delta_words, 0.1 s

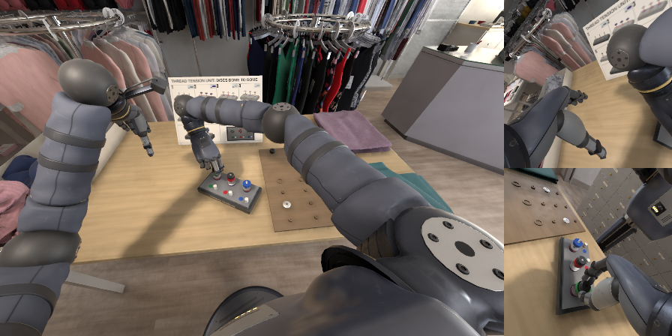R -135 455 415, -1 100 -1, 56 0 -83, 20, tips 16 29 125, 24 64 125, 6 64 125, -11 43 56, -22 41 51. L -305 309 391, 0 100 0, 47 0 -88, 96, tips 15 12 123, 21 -106 124, 4 -106 125, -13 -107 122, -28 -104 102. Base. Camera 546, 0 74 67, 100 0 0

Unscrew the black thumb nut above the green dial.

R down 1 tipaway 0 open 6t500497500i500504500m500504500r500500500l501500501 L right 0 B500500500
